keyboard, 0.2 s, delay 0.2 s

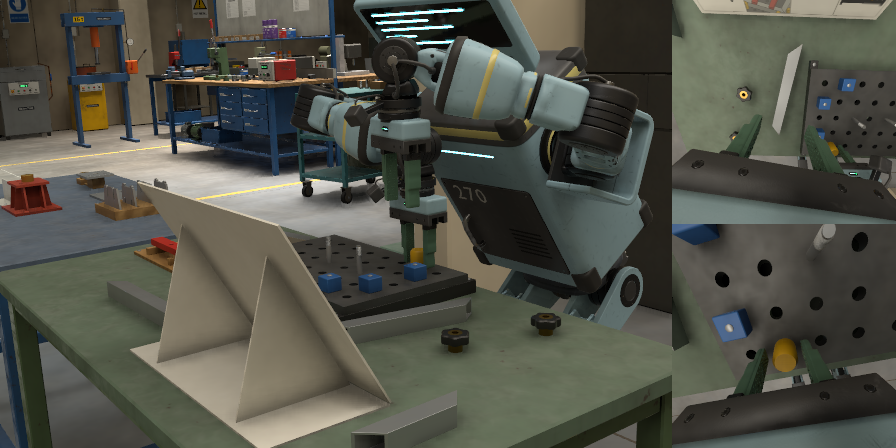R 136 406 1468, 0 100 0, -57 0 82, 46. L 91 244 1248, 0 100 0, -40 0 92, 60. Base. Camera 465, -1 22 98, 100 5 0

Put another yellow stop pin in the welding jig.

R> a7 r33 w6
